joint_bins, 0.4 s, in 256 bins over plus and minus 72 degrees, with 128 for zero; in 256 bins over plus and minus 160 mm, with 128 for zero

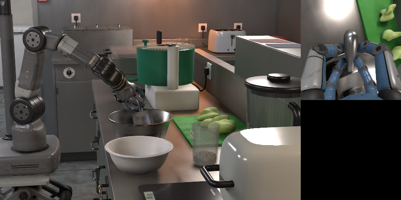R joints 22 5 114 56 46 -3, 447 -30 999, 61 39 -69, 56 -82 3, 23, tips 0 -21 122, 21 0 122, 0 15 122, -18 0 122. Torso joints 119. Camera 212 -1912 1456, 14 96 -23, 99 -15 0

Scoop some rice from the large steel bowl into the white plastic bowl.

129 127 117 120 141 142 16 128 128 128 128 128 128 127 129 129 127 128 128 128
